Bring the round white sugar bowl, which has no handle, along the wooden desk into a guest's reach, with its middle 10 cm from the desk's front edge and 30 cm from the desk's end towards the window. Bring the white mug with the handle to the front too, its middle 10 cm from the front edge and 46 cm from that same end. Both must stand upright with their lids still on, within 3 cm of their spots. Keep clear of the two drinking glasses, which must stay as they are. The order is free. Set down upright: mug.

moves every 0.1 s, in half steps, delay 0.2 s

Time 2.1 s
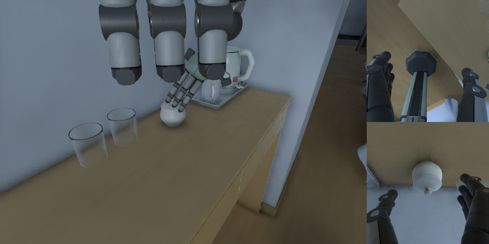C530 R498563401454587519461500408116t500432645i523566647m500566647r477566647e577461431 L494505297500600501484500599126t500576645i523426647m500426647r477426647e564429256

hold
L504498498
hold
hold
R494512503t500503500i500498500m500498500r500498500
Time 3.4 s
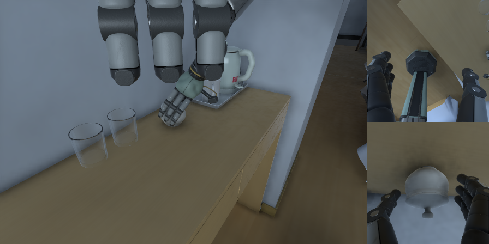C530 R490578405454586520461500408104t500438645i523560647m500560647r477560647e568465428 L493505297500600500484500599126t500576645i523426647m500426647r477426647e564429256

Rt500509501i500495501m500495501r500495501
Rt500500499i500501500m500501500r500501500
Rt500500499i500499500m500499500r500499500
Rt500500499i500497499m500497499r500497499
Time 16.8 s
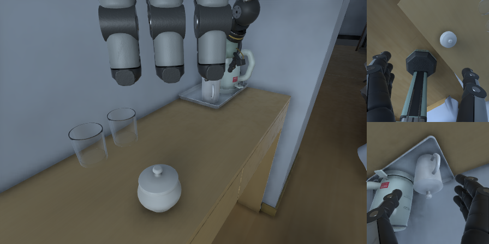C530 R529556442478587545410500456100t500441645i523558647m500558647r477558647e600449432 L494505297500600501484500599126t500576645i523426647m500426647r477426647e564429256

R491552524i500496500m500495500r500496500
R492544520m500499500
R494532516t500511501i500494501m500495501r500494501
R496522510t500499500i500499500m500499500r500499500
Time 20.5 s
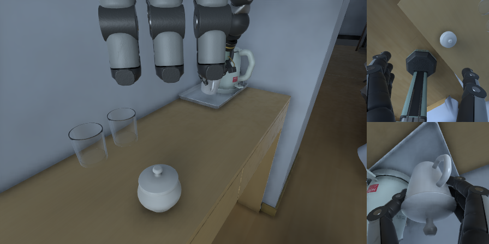C530 R525564451478586545410499457065t500458645i523535646m500541647r477535646e598454434 L493505297501600500484500599126t500576645i523426647m500426647r477426647e564429256

hold
R504494498
R504494498
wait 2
R499490480499496499500
R494486459499490499500
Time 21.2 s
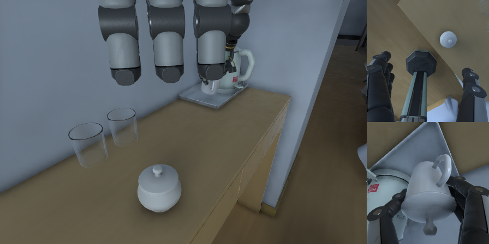C530 R525564451478586545410499457065t500458645i523535646m500541647r477535646e598454434 L494505297501600500484500599126t500576645i523426647m500426647r477426647e564429256

R490484440498486496500
R488484424497482494500
R485482410497476494500
R481480399495470493500e475520504
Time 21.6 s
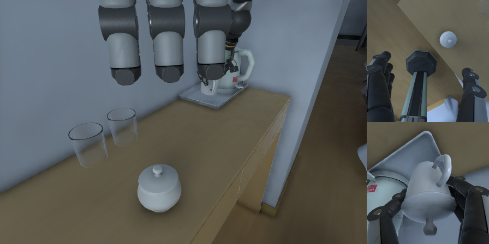C530 R524562443477587543413500451065t500458645i523535646m500541647r477535646e597455434 L494505297500600500484500599126t500576645i523426647m500426647r477426647e564429256

R481480393494466492500e468524503
R481484393494466492500e456510495
R478488393494464492500e447498487
R478490393494464492500e442488480
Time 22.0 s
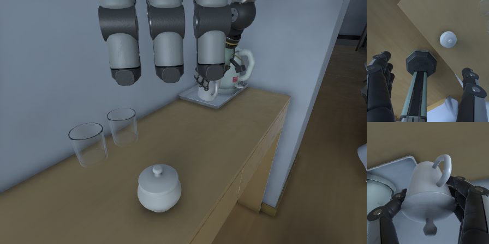C530 R520559422473590534425503434065t500458645i523535646m500541647r477535646e592459435 L494505297501600500484500599126t500576645i523426647m500426647r477426647e564429256

R477492389493462493500e438476470
R478498391493464493500e433470463
R478504393493464493500e432478459
R478510396493466493500
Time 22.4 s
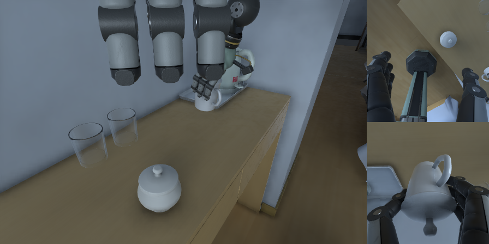C530 R515557399471593523446504416065t500458645i523535646m500541647r477535646e579455430 L493505297500600500484500599126t500576645i523426647m500426647r477426647e564429256

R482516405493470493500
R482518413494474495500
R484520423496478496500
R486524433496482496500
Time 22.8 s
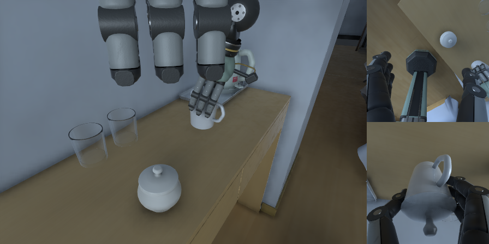C530 R510561374473596510471502404065t500458645i523535646m500541647r477535646e560449416 L493505297500600500484500599126t500576645i523426647m500426647r477426647e564429256

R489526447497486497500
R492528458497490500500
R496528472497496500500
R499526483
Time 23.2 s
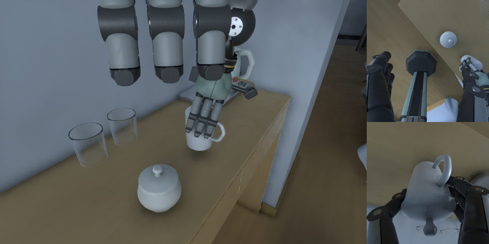C530 R507567362475597506482501402065t500458645i523535646m500541647r477535646e552449408 L493505297500600500484500599126t500576645i523426647m500426647r477426647e564429256

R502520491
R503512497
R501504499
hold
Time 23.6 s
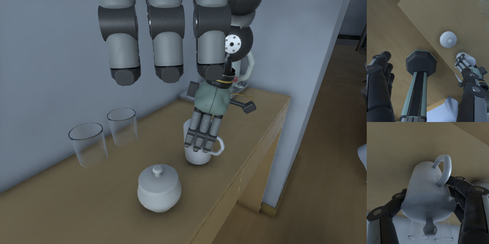C530 R506573357475597504484500401065t500458645i523535646m500541647r477535646e546452404 L493505297500600500484500599126t500576645i523426647m500426647r477426647e564429256

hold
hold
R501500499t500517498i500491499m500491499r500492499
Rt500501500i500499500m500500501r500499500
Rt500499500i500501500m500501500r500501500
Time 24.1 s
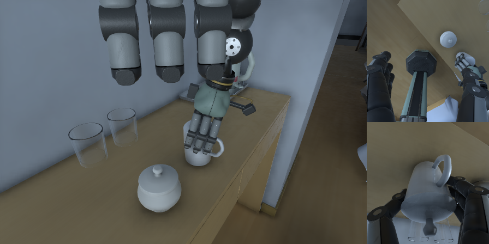C530 R506574357475597504484500401065t500458645i523535646m500541647r477535646e546452404 L494505297501600500484500599126t500576645i523426647m500426647r477426647e564429256

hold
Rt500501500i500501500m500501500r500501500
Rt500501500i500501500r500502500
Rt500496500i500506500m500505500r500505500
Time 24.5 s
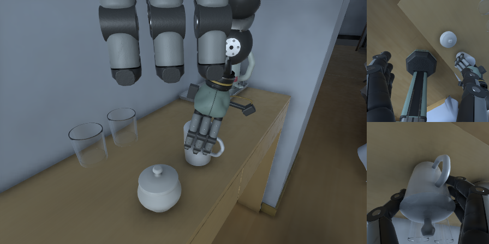C530 R506574357475597504484500401069t500455645i523537646m500542647r477536646e546452404 L494505297501600500484500599126t500576645i523426647m500426647r477426647e564429256

Rt500492500i500513500m500508500r500512500
Rt500492500i500511500m500506500
Rt500495500i500507500m500503500
Rt500500501m500499500
Rt500502500
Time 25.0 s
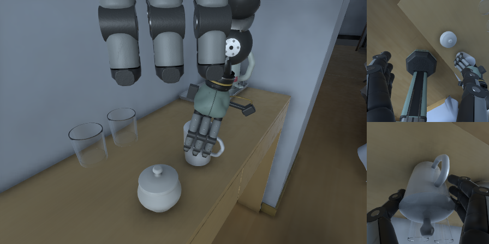C530 R506574357475597504484500401081t500450645i523546646m500549647r477545647e546452404 L494505297501600500484500599126t500576645i523426647m500426647r477426647e564429256

R504490498t500499500i500503500m500502500r500504500
R506474500t500495500i500507500m500506500r500507500
R508456500t500491500i500510500m500510500r500510500
R511440497t500489500i500511500m500511500r500511500
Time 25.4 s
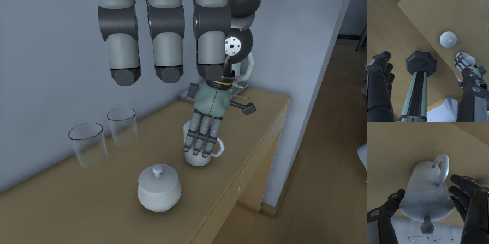C530 R506573357475597504484500401082t500449645i523549646m500549647r477549647e546452404 L493505297501600500484500599126t500576645i523426647m500426647r477426647e564429256

R513424495t500489500i500510500m500511500r500510500
R513410498i500507500r500507500
R513404498
R510404498e544464508
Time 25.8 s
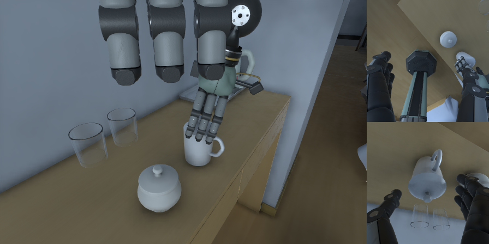C530 R508559357474597504484500401105t500438645i523561647m500562647r477561647e553445407 L494505297501600500484500599126t500576645i523426647m500426647r477426647e564429256

R507412498503502500500e538470505
R504432498e527476500
R503456497
R501478499
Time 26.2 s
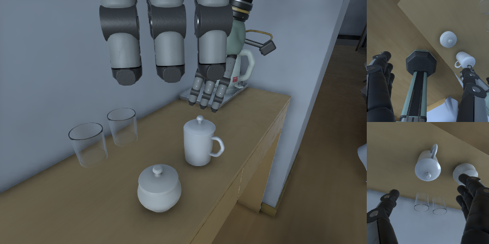C530 R510540357474596504484500401111t500435645i523564647m500564647r477564647e564437410 L494505297501600500484500599126t500576645i523426647m500426647r477426647e564429256

hold
hold
hold
hold
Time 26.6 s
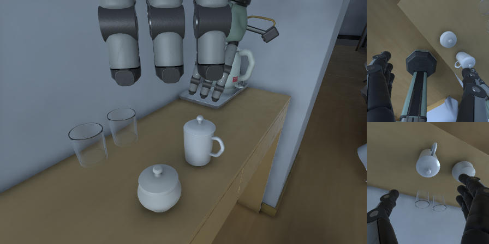C530 R510536357475597505483500401111t500435645i523564647m500564647r477564647e566435409 L494505297501600500484500599126t500576645i523426647m500426647r477426647e564429256

hold
hold
hold
hold
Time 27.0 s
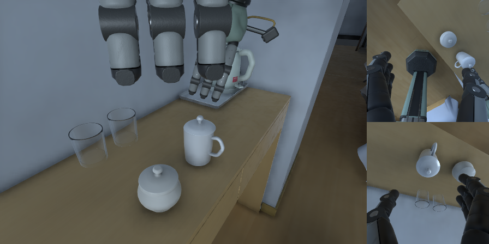C530 R510536357474597505483500401111t500435645i523564647m500564647r477564647e566435409 L494505297500600501484500599126t500576645i523426647m500426647r477426647e564429256

hold
hold
hold
hold
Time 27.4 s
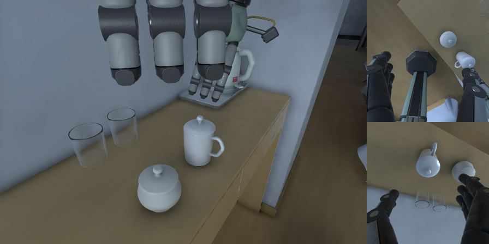C530 R510536357474597505483500401111t500435645i523564647m500564647r477564647e566435409 L494505297501600500484500599126t500576645i523426647m500426647r477426647e564429256

done
